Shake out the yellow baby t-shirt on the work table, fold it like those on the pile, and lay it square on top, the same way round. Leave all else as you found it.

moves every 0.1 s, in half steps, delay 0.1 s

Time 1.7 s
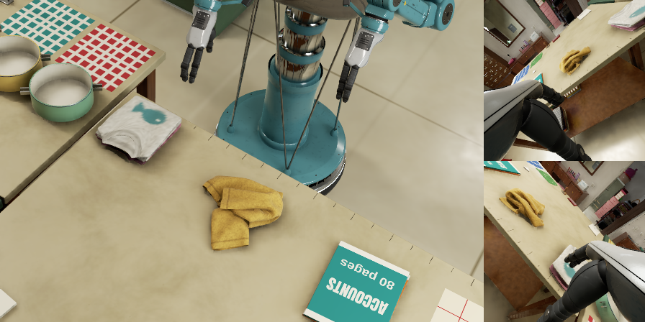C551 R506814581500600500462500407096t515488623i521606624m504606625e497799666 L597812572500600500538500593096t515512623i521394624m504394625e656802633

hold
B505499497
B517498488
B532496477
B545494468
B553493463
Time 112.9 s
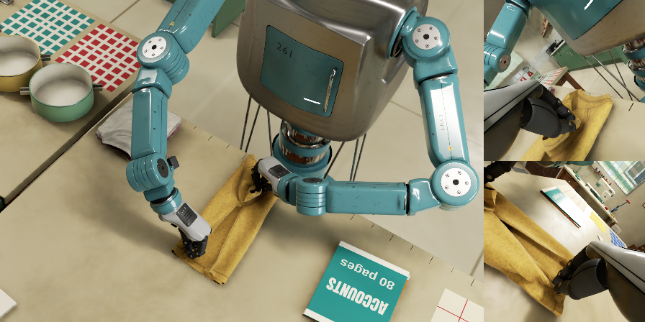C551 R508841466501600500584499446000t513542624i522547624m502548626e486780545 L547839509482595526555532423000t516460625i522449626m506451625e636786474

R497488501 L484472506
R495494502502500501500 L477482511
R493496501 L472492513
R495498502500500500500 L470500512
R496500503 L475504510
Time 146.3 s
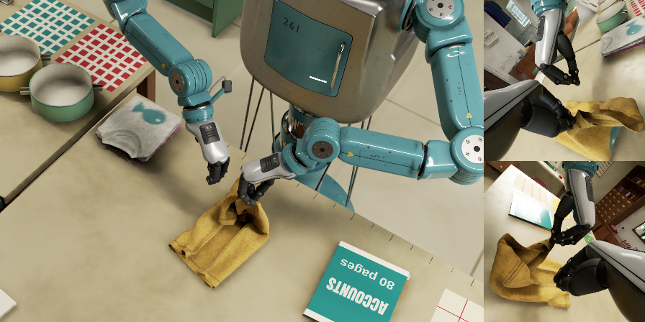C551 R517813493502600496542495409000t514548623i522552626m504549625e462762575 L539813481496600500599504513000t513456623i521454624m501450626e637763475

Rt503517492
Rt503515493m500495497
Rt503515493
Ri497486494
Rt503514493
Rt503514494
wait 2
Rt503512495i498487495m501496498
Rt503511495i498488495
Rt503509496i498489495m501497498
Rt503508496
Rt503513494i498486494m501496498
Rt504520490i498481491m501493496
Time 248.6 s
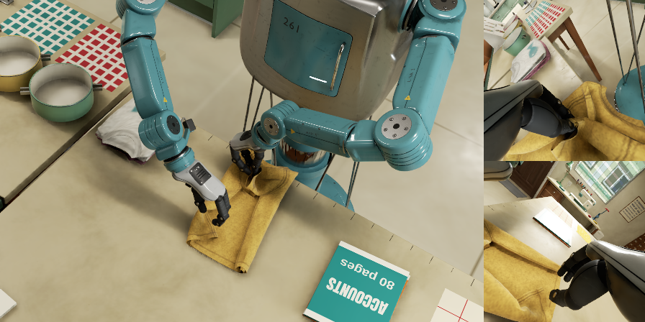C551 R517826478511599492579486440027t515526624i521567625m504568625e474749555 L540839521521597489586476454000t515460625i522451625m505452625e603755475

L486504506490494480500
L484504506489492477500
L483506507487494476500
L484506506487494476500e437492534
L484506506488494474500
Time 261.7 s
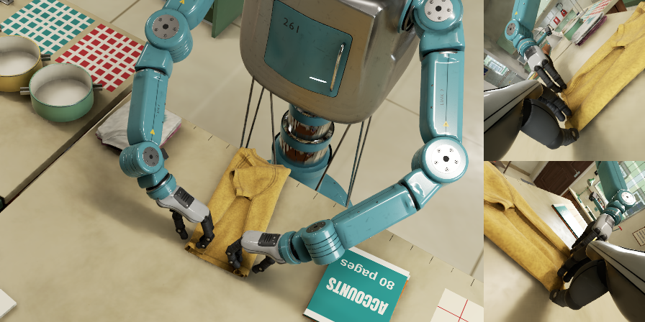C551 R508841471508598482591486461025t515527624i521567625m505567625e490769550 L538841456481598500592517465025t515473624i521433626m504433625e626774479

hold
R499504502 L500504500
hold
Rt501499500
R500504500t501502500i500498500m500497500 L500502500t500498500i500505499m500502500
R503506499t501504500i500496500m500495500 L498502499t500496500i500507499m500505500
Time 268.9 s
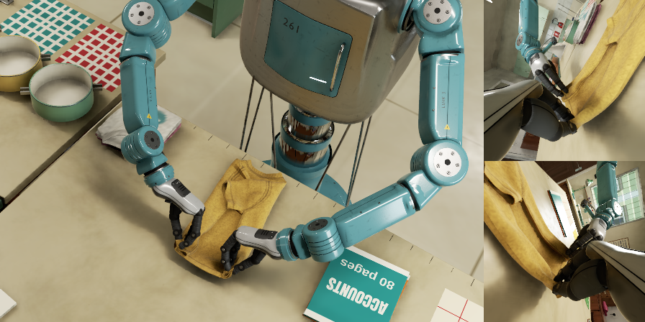C551 R504833466498587450591481463000t515537625i521550625m503549627e475769562 L530833451457587478582528450000t516464625i521449626m508449626e629778481

R510452534492498503500 L513454533494504508500
R510454538492496503500 L516456536494504508500
R512456539492496503500t502521492i499489495 L517458539495502506500e545474495
R516464541493498501500t502520493i499490496 L517462542493502505500e543472494
R518470545493498501500 L518466545492504507500e541476498
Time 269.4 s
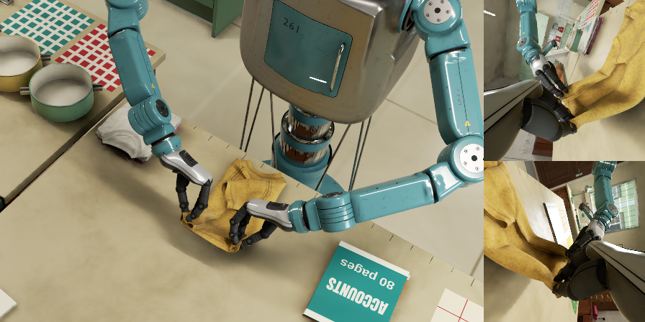C551 R507820475497583444592481467000t515537625i522550625m503549627e463758570 L533821460451583473579529447000t516464625i521450626m508449626e641772479

R523476549495496502500 L522474546494504508500
R527478551494496504500t502523491i498488494m501491495 L523476549494502508500
R527482553492498503500t503526490i498486494m501490495 L524482552493502505500
R527486553492498503500t503529488i497484493m502489494 L524484552493504505500
R526490552495496502500t503531486i495482492m503489494 L526490552493504505500
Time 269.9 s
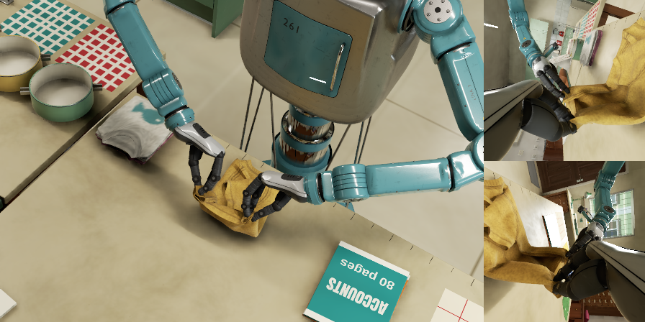C551 R513814487496578438593481470000t515538625i524550625m502548626e458742574 L538813472446578468576530443000t516464625i521450626m508449626e651767480

R524494552495498502500t504533484i493482491m503488493 L525496554494504508500
R522504555494498504500t504533485e502472501 L522502555494502508500
R521512557494498504500t504528488i496484492m502490494e496494509 L522508555493502505500
R522518555492498503500t503527489i496485493e491514514 L523512553493502505500
R521520553492498503500t502523491i497486494m500490495e490524515 L524518552492504507500
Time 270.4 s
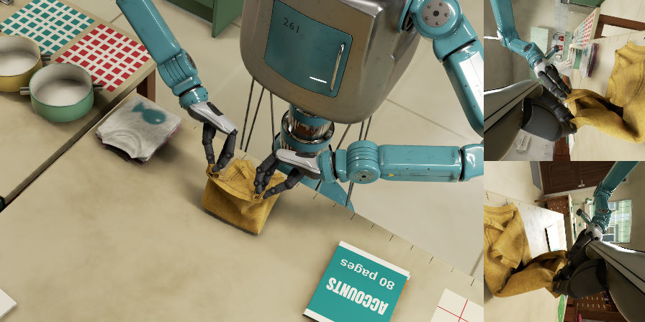C551 R519813502496574433594481473000t515540625i523550625m505549627e458731573 L544812486440572465573531439000t516464625i521450626m508449626e660770486

R520524550494496504500t501518494i497489496m500492496e489534519 L526524552492504507500
R520526545494496504500t501519493e487540523 L527530553492502507500
R524532543492498503500i494491496e490552520 L525534550492502507500
R526536539492498503500i496490496e495560520 L521536544493502505500
R525542536492498503500e498564519 L521542539493502505500
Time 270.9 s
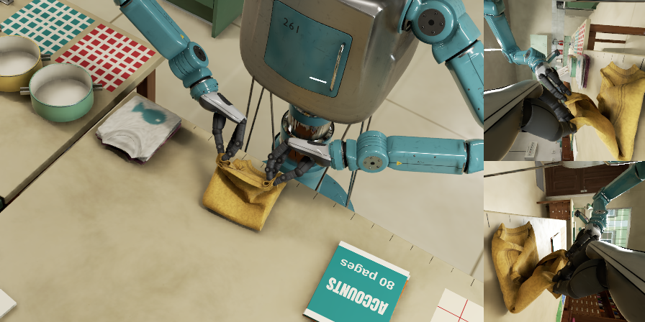C551 R524819514495569428595482476000t515539625i523549625m504549627e456740578 L551819500435566461570531435000t516464625i521450626m508449626e668778497

R523544531493498501500e500568522 L523546536492502507500
R520548527493498501500e502570528 L523550531492504507500
R515548523492496503500e508568530 L521552526493504505500
R512542517e507554528 L513546520496502505500
R506530510496498503500e506538521 L507534512496500503500
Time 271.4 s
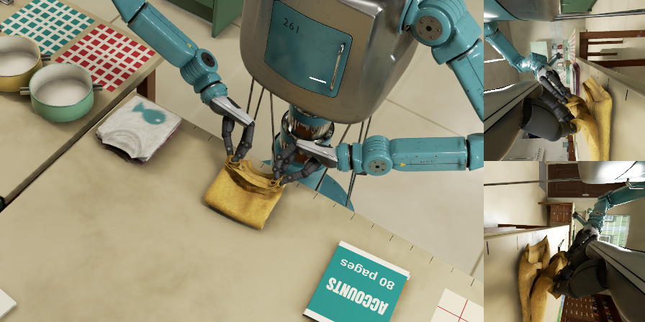C551 R530831522495564423596482480000t514539625i523550625m504550627e456758584 L556830509430559459566530431000t516464625i521450626m508449626e672783506

R503516504497500501500 L504518506
R501506503 L501506503500500500500
hold
hold
hold
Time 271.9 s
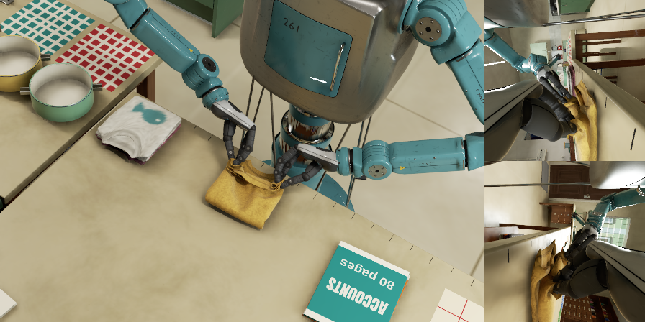C551 R531835523495562422596483480000t514539625i523550625m504550627e457763587 L557835510430557458566530431000t516464625i521450626m508449626e672785508

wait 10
R501500503496500505500 L504500502496500505500
R501500507490500506500e502514514 L507500503490500506500
R502500510485500508500e501526530 L510500507484500510500
R501500512481500511500e503530535 L509498509481500511500
R501500512484500510500e503526530 L510500507485500508500
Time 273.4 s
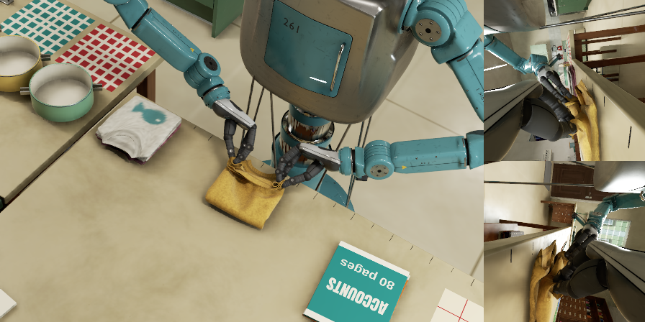C551 R531835524493557418597485481000t514539625i523550625m504550627e457766590 L558835511427551455564529429000t516464625i521450626m508449626e674786512

R500498509489500508500e502516523 L507500503490500506500
L504500502
L502500501497500501500
hold
hold
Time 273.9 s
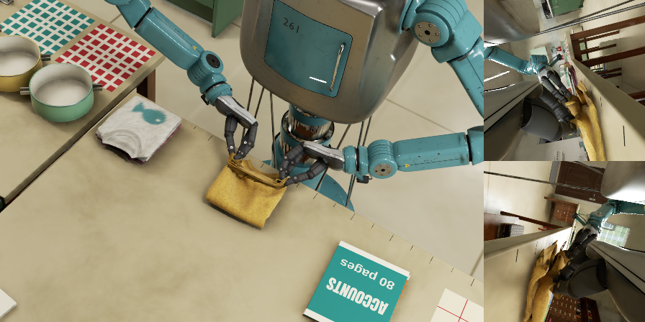C551 R531834526490550414598489482000t514539625i523550625m504550627e458770595 L560834512425544451563526427000t516464625i521450626m508449626e675786515

hold
R501500503 L502498501
R501498507t502514494i498493497m501496496e501508516 L505496503t503471487i498518492m497509495
R502498514t501501498i499505500m500507498e500510527 L511496505t501489495i499501498m496498498
R502496519t501489499i499516500m500518500e499506529 L515496510t500507499i500485501m497486500
R501492521t502487499i500520501m500515499e498504528 L519494511t500512500i501482500m498484500
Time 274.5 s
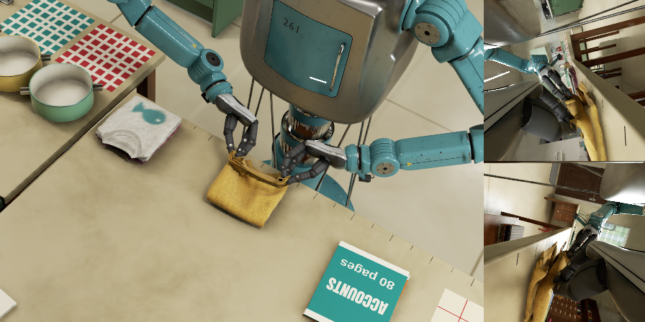C551 R531834528490550414598489482000t513537625i522551626m504554625e457771598 L561834513425544451563525427001t515463624i521448626m506446625e676786516

R499490524t501487500i499518500m500513500e496502531 L523490511t500515501i501482499m498484500
R498486528t500493500i499508499m500505499e495498538 L526484510t500508500i500492499m499493500
R495480529t500498500 L528480511i500498500
R490472526i500499499 L527474504m500501500
R489470519 L524472496i500501500
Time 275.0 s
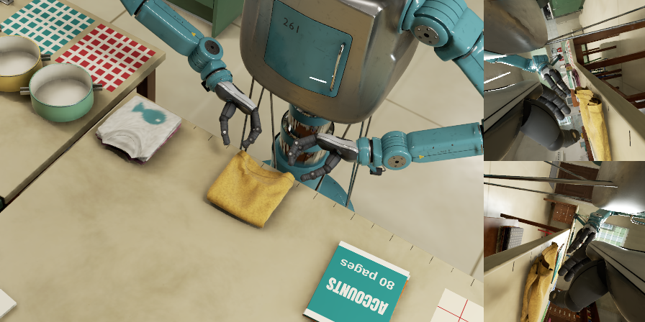C551 R530830535490550414598489482030t515525624i521569625m504569625e456770606 L568830516425544451563525427030t515476624i521430625m504430625e682781518

R493480510 L513480495
hold
R500498500
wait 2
R501500498506502496500t500499500i500501500m500501500 L498500499507500495500t500504500i500496500m500496500
R501500494517502493500 L495498497514498489500t500505500i500495500m500495500
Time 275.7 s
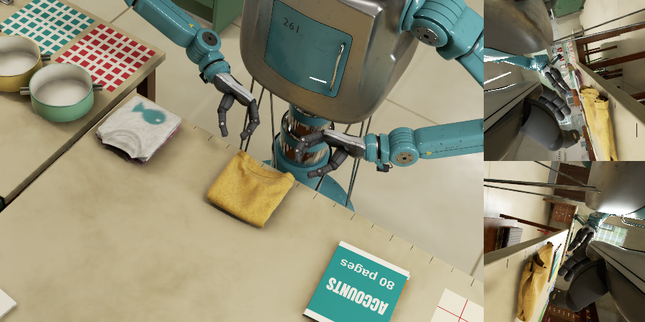C551 R529826537490550414598489482030t515525624i521569625m504569625e455767610 L570826515425544451563525427030t515476624i521431625m504431625e685776518

R501500489525502490500 L491498496522496482500
R499498488529504485500 L489496495526496479500
R499498488532504484500 L487496494527498477500
R500496487532502484500 L487496494527498476500
R499496484531502486500 L486498493527496476500
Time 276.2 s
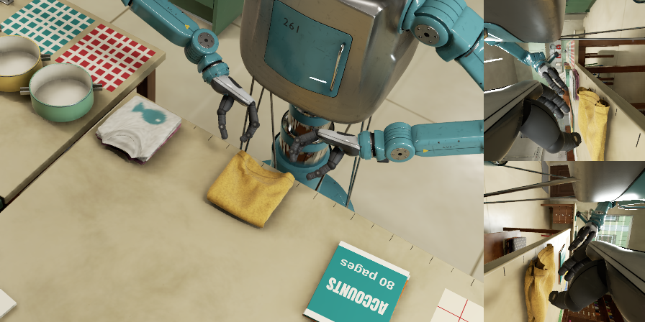C551 R529827535493566425596484477031t515524624i521570625m504570625e453762604 L569826514433561458568528433039t515480624i521426625m504426625e683775513

R499498484533504487500 L486498493527496476500
R500498482534504485500 L484496492528496478500
R500498482532504484500 L485496490528496478500
R498498486531504486500 L486498491527498476500
R497500488533504487500 L486498491527498476500
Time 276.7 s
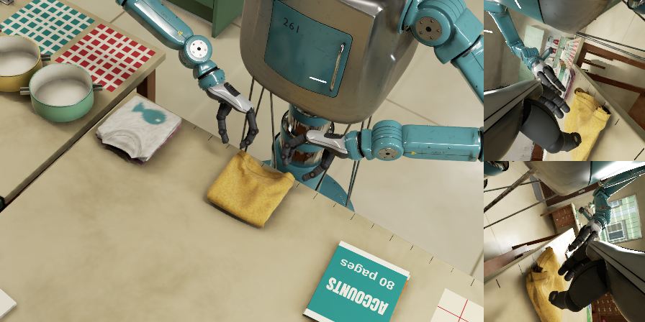C551 R530827531502587450593479468031t515524624i521570625m504570625e452751591 L565827513452584476577529444039t515480624i521426625m504426625e676776504

R499500484534502485500 L486496491527496476500
R500500482532502484500 L486498491529496476500
R500500482531504486500 L486498491527496477500
R499500484531504486500 L488498492526496479500
R500500487525502490500 L490498493522498482500
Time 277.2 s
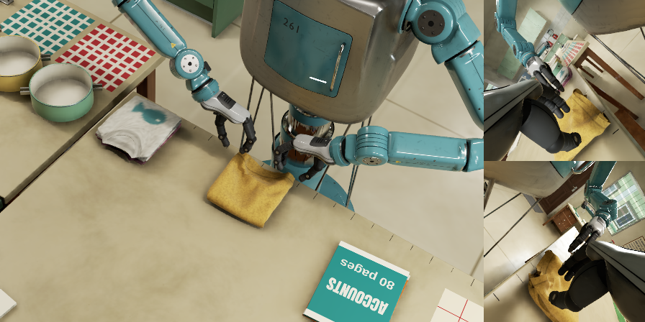C551 R530827528513596477589478459031t515524624i521570625m504570625e456740578 L562827512472596498585524453039t515480624i521426625m504426625e666779496

R498500490517502493500 L494500495515498487500
R498500495509502495500 L496500498508498493500
hold
hold
hold
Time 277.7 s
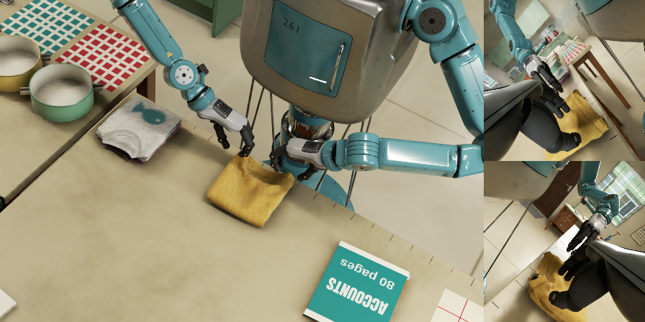C551 R530827527519598490587479455031t515524624i521570625m504570625e459736572 L561826511482598510588521457039t515480624i521426625m504426625e661780494

R502510501t500497500i500503500m500503500 L498510499t500502500i500498500m500498500
R503520499 L497520501
R502530496 L496528500i500499500
R503536495 L496534500
R504538497 L497538501
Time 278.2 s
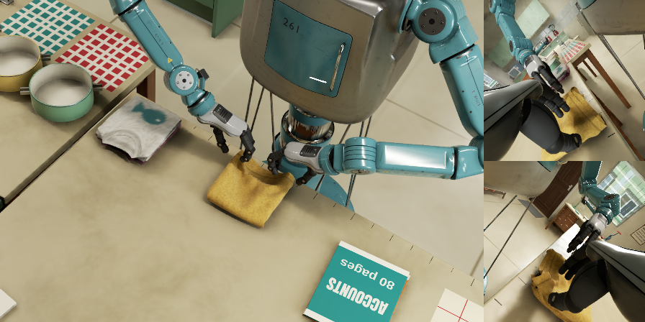C551 R530832526519598490587479455037t515521624i521573625m504573625e459740572 L561831511482598510588521457043t515482624i521424625m504424625e661782495

R504536497 L496536503
R503534499 L496536503
R503534499 L497536501
R502528496 L497530501
R502518496 L497522501
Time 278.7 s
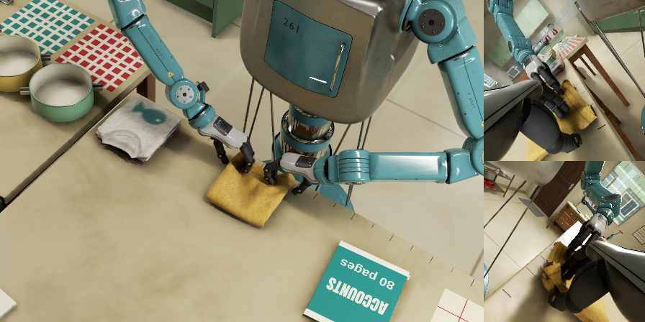C551 R531842526519598490587479455037t515521624i521573625m504573625e460749571 L560841511482598510588521457043t515482624i521424625m504424625e659786497

L498512499
R500502500
hold
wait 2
R503502499497500496500t500505500i500496500m500496500 L497502501502500505500t500496500i500505500m500505500
R505502498495500491500 L496502505505500509500
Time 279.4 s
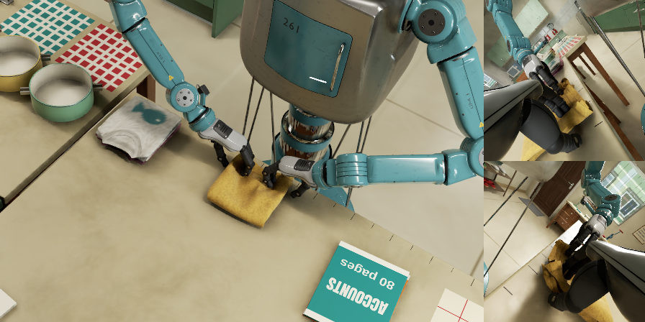C551 R531843525519598490587479455037t515521624i521573625m504573625e461751571 L559843511481598510588521457043t515482624i521425625m504424625e658787497

R505504498494500488500i500496500m500496500 L496502505506500512500t500496500i500505500m500505500
R505504498494500488500t500504500i500496500m500496500 L496504505506500512500t500497500i500505500m500505500
R505504498494500488500i500496500m500496500 L496506505506500512500t500497500i500505500m500505500
R505504498493500488500t500503500i500496500m500496500 L494506504506500512500i500505500m500505500
R505504498493500488500t500502500i500496500m500496500 L494506504506500510500t500498501i500505500m500505500
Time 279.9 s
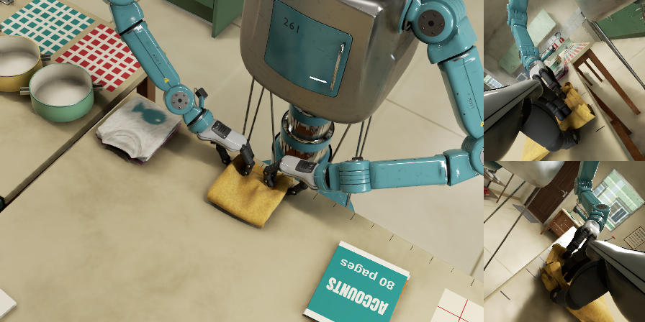C551 R533843525528595486584468456023t515528624i521566625m504566625e460756575 L558843513471595514585532458028t515476624i521433625m504433625e659787499

R505506498494500488500t500502500i500496500m500496500 L494508504506500510500t500498501i500505500m500505500
R505506498494500488500t500502500i500495500m500496500 L494508504506500512500t500498501i500505500m500505500
R505506498494500488500t500502501i500495500m500496500 L495508502506500512500t500497500i500505500m500505500
Ri500495500m500496500 L496508503t499497500i500505500m500505500
R501504498497500496500t500502501i500495500m500495500e501516512 Lt499497501i500505500m500505500
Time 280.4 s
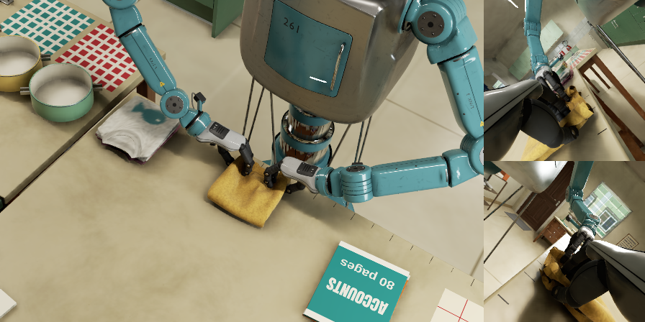C551 R534843524537591481581459458013t515533624i521560626m504560625e459763580 L556843513464591518582541460015t516470624i521440625m504440625e660789501

Rt500503500i500494499m500495500 Li500505500m500505500
Rt500504500i500493499m500495500 Lt500498501i500506500m500506500
Rt500504500m500494500 Lt500496500i500506499m500506499
Rt500499500i500494499m500494499 Lt500495500i500507499m500507499
Ri500498499m501493499 Lt500499500i500507498m501507499
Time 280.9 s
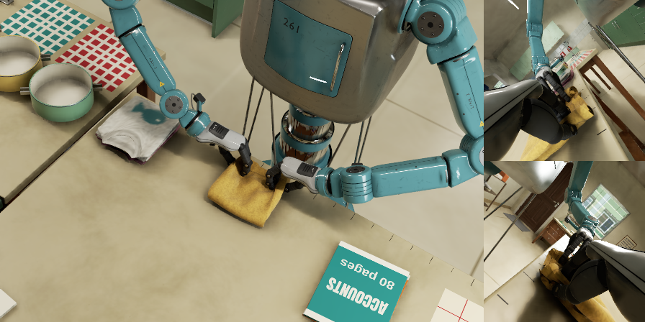C551 R534843524538590480580457459006t515535625i521555626m504556626e459764582 L556843513463591518582542460005t515466625i522446626m504446626e660789502

Rt500505499i499496499m501497498 Lt500496499i499503499m501503499
Rt501510498i499494498m501496498 Lt500491498i499506498m501504498
Rt501513497i499492497m500495497 Lt501487496i498508497m500505497
Lt501487496i499509497m500506497
Ri499492497
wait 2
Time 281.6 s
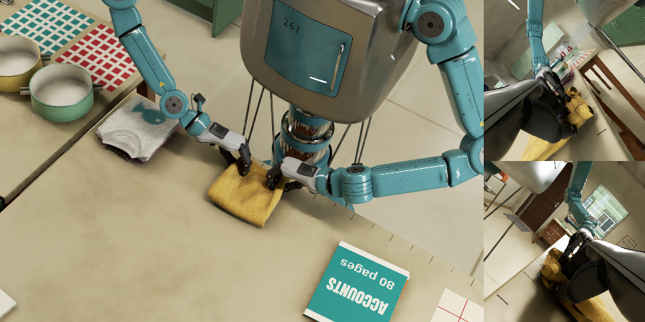C551 R535843524538590480580457459004t515536625i521555626m504554627e459765582 L556843513462591518581542460003t515466625i522448626m504448627e660789502

Ri500491497
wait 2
R498502499501502498500t502520493i498486495m501491496 L499502502504500502500t502478493i498514494m501508496
R496496500502502492500t503530486i497479490m501487493 L500496500507500503500t503468487i497521490m501512494
R493488501503502486500t504533485i498477489m501486493 L501488498513500506500t504465484i497523489m501513493
R494482504502502481500t504533484 L501478498515500510500i497524488m502514492
R495478502502502479500 L502474496517498511500t504465484
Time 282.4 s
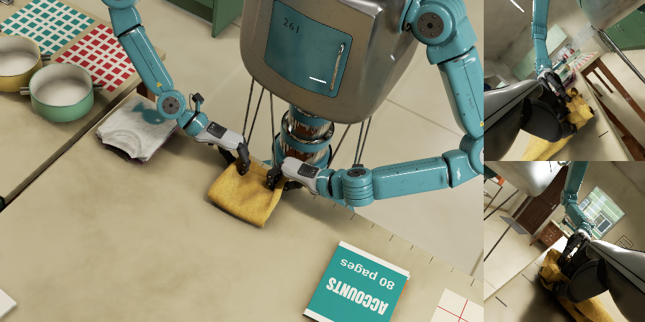C551 R534842524541589481578454458002t515537624i522553626m503553626e459765583 L556842513461589521581545461001t515465625i522448626m502448626e660790503

R497476501500500478500i498477489 L502472496518498509500m504512493
R497476501502500479500 L503474495518498509500t504465483i497525487
R497478501502502479500t504533484i498476488 L501476494518498509500m504513493
R497480501501502480500m503488494 L502480496516498508500
R497486501501502485500 L504484497512500508500t504465483
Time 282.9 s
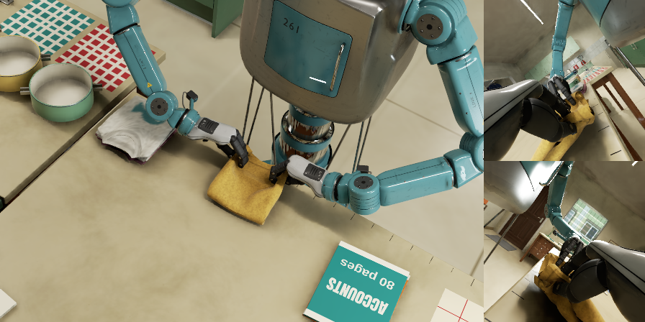C551 R534835525559579481567440456000t515537624i521553626m502551625e459768587 L556834512452580536577558472001t515464625i522448626m501449626e662791505

R496492500502500492500 L504490500506500505500
R498496499500500496500
hold
hold
hold
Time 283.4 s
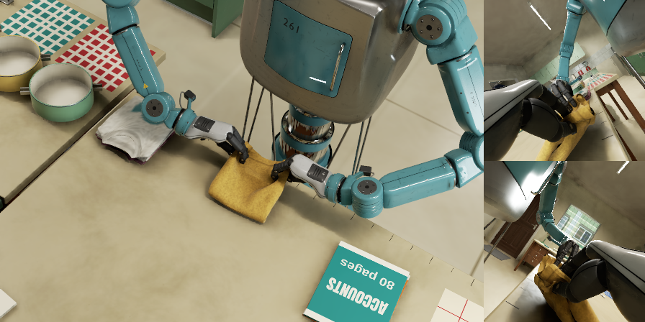C551 R533833525565574481562435456000t516538624i522553626m506552626e459769589 L557832512449577540574562475001t515464625i522448626m501449626e662791506

hold
hold
R499502502
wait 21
R500492500503502493500 L499494497508498502500
R498486499507504486500 L498488495515498501500
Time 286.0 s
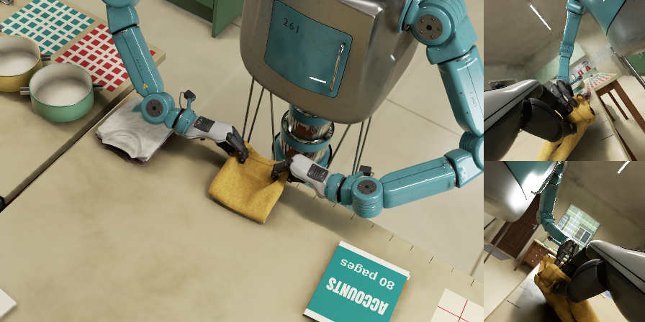C551 R533833525565574481561435455000t516538624i522553626m506552626e459769589 L557832512449576540574562475001t515464625i522448626m501449626e662791506

R495480496510508480500 L497482492521498502500
R492478494511510477500 L496478489525496503500
R492476494513510473500 L498476490530494503500
R493476497511508472500 L497476492530494503500
R494476495511510472500 L497474492529496505500i496525488
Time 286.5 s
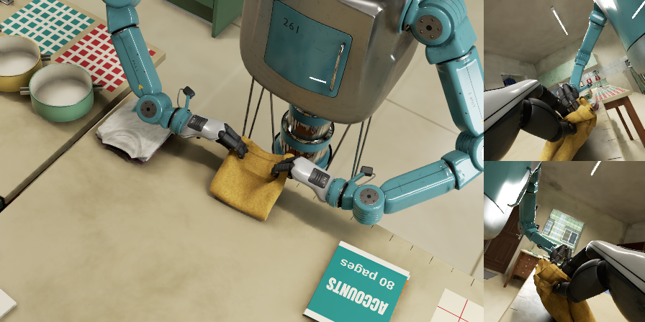C551 R532827524577561483544429444000t516538624i522553626m506552626e459771591 L556826511446565554574567493000t516464625i522448626m501450626e661793507

R495476496511510472500 L496476494529496505500
R495476496513510473500 L496476494528494502500
R495476497513512473500 L497476496529494501500e501500503
R494476499514514476500 L495478496529492501500
R492476498516514477500 L495478493529488501500
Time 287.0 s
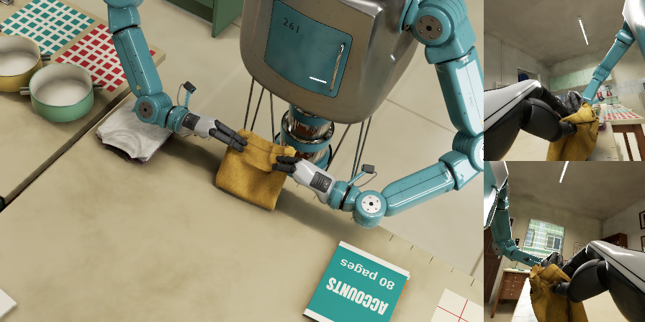C551 R531820523588544481522428434000t515538624i522553626m506552626e460773594 L555819510442549565572569512000t516464625i522448626m502452625e660794509

R492476498516514477500 L494476495528488498500m503511494e503514526
R492476498515516478500 L492476494528488498500e500518531
R492476498517516479500 L491476496528488498500e500516531
R490476497518516477500 L491476496528488498500e501512525
R491476500518514477500 L493476497528488498500e503510526
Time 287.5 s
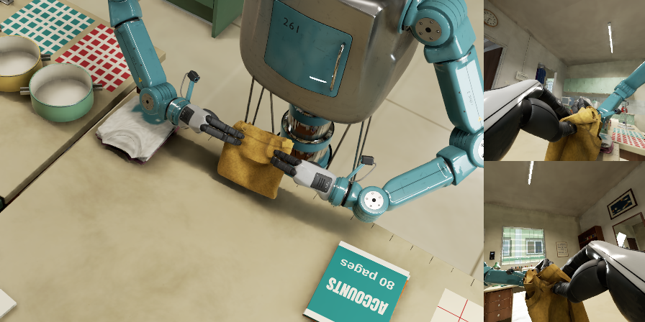C551 R529813522592528474496438422000t515538624i522553626m506552627e459774601 L553812508435531569570560538000t516464625i522449626m505451626e661797515

R490476502515514478500 L492478498530488499500e502512528
R489478504515516478500 L491478500530488499500e502510528
R488480506518516477500 L488480501528488498500e502510528
R486476511519516480500 L487478505527488495500e504508529
R481474515519516483500 L484476510528488493500e507504521
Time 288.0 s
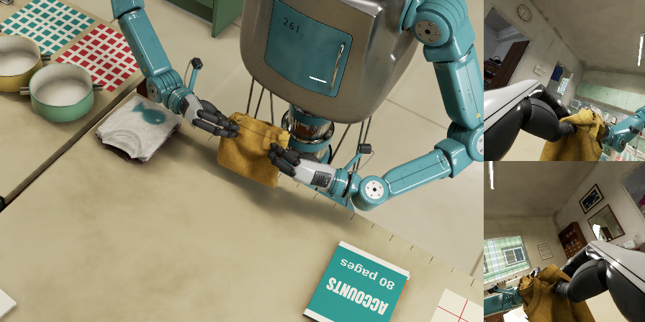C551 R526806522592514464474454415000t515538624i522553626m506553627e458774609 L550805508428515568566546560000t516464625i522449626m506451626e661800521

R473474520521514484500 L474474516527486491500
R464474525521514484500 L462474524527486491500
R453474533523514485500 L452474530527486491500
R447474536523514485500 L448478535527488491500
R447480536520514485500 L451484536527488491500
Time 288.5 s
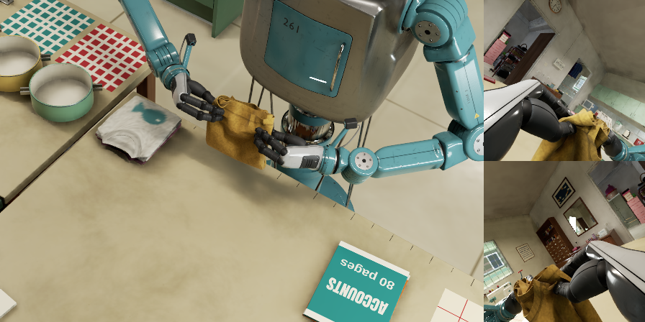C551 R517799529588510454458477413000t514538624i522553626m506553627e456767622 L540798513421505561561524576000t515464625i522449626m506450626e661800523

R450488534520514487500 L454492535524488492500
R452496535514508489500 L457498535516490494500i496524488
R452500535508504493500 L456500532509496495500
R456502536505502498500m499486492 L456502532504498495500
R460500536505502498500 L457502535504498497500t505465484
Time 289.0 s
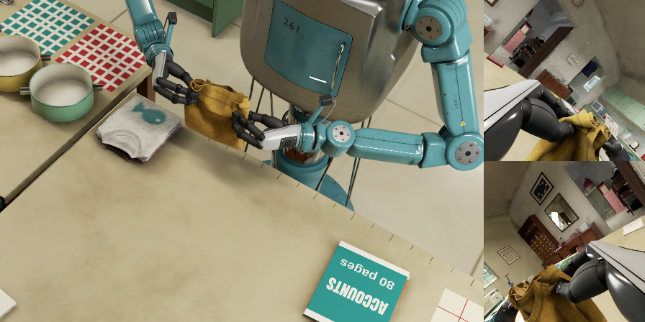C551 R505797537585508448449492414000t514538624i522553626m506553627e455755635 L529796521417500556556509583000t515464625i522449626m506450626e654802517

R459500538505502498500 L458500537504498497500e454516498
R457500539 L457500539504498495500e451516501
R454500540504502497500 L456500541504498495500e452514503
R455498543505502498500 L458500542504498497500
R457500543505502498500 L458500542505498498500
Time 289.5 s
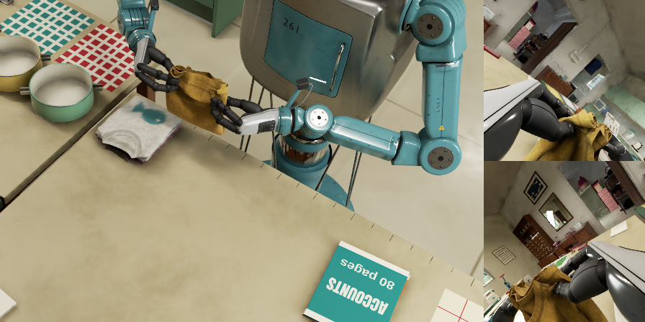C551 R492797548584509447447497415000t513538624i522552626m501552626e457747643 L516797532416500554554503584000t514464625i522449626m506450626e641806516

R458502542504500497500 L458498542505498498500
R456502541504500497500 L456498541
R456500541 L457498543501500498500
R456502541 L458500544
R457506539 L458502540
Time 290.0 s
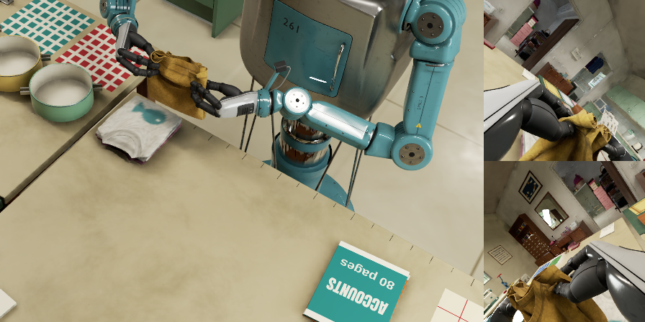C551 R481797558584510447447500415000t513538624i522552626m501552626e460741649 L506796542416499554554500584000t514464625i522449626m506450626e628809521

R454506540 L457502539
R457504539 L458500537
R466502533 L467500531e465504530
R478502523 L478502523e477504524
R490502511 L488502512e489502514
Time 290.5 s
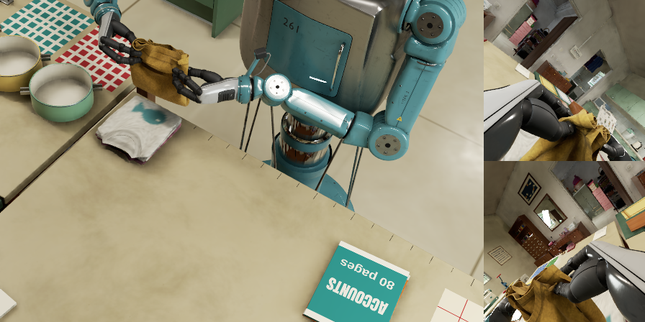C551 R470798569584510447447500415000t513538624i522552626m501552626e461739651 L494797553416500554554500584000t514464625i522449626m506450626e617811529

Le496500505
hold
hold
R500500500
hold
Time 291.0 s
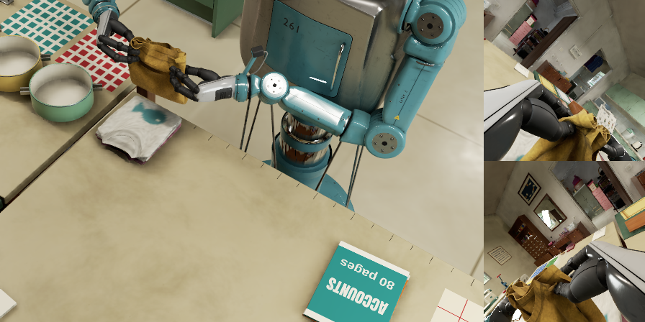C551 R469798569584510447447500415000t513538624i522552626m501552626e461739651 L493797554416500554554500584000t514464625i522449626m506450626e615811530

hold
hold
R500508500504502500500 L502508501504500497500
R499516502508504497500 L503518499507500495500
R500524500512504494500 L501528498512500493500
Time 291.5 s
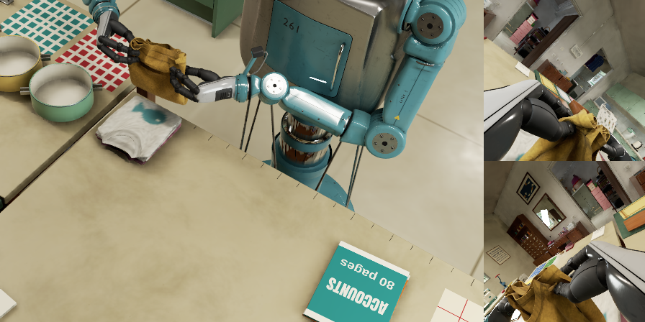C551 R469799569584510447446501416000t513538624i522552626m501552626e461739651 L493797554416500554554499584000t514464625i522449626m506450626e615811530

R501528498512504493500 L501532498515500492500
R499530497514506494500 L499532497514500489500
R497528496516506494500 L498530495514500489500
R498528495515506496500 L498528495513500491500
R496526494513506495500 L497528492513500491500
